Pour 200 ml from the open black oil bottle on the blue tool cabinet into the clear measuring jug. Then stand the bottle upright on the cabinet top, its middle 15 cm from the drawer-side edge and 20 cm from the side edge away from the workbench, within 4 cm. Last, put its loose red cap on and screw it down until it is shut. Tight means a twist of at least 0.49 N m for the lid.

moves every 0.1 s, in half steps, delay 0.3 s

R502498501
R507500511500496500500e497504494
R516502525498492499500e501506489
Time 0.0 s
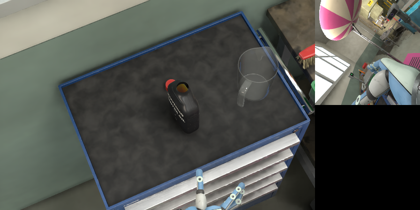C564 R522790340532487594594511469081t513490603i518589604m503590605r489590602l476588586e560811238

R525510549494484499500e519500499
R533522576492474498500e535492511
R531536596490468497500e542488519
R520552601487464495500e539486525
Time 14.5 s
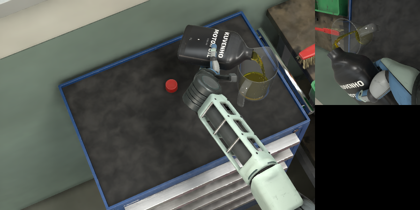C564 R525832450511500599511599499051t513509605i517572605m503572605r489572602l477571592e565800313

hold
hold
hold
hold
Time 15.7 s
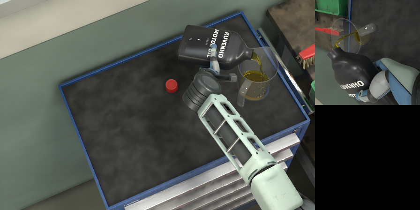C564 R525832450511500599511599499051t513509605i517572605m503572605r489572602l477571592e565800313

hold
hold
hold
hold
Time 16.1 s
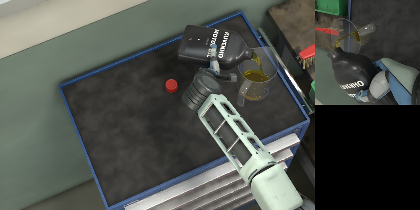C564 R525832450511500599511599499051t513509605i517572605m503572605r489572602l477571592e565800313

R501496498501500498500
R501500498499500490500
R503504499497500482500
R504508498493500475500
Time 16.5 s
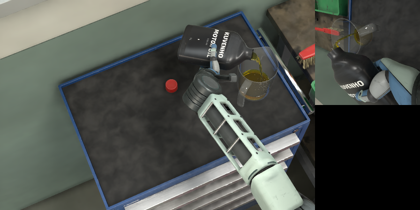C564 R525832450511500599511599499051t513509605i517572605m503572605r489572602l477571592e565800313

R504510498493500473500
R506510497494500471500
R508508498494500474500e500504521
R504502498497500485500
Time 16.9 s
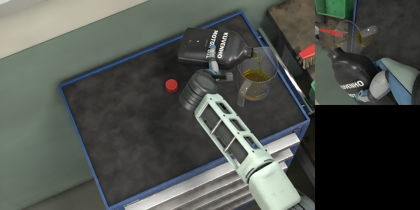C564 R525834450511502599523597496051t513509605i517572605m503572605r489572602l477571592e564801315

hold
hold
hold
hold
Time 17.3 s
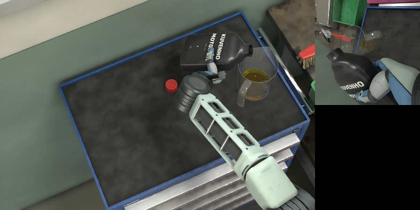C564 R526837450511504599540591491051t512509605i517572605m503572605r489572602l477571591e564801319

R503496499501500503500
hold
hold
hold
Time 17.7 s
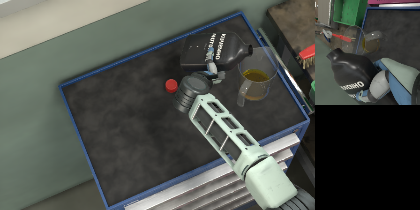C564 R526836450511504599541591491051t512509605i517572605m503572605r489572602l477571591e564801319

R501494498499500497500
R499496497499500490500
R498496499497500485500
R496496500496500479500
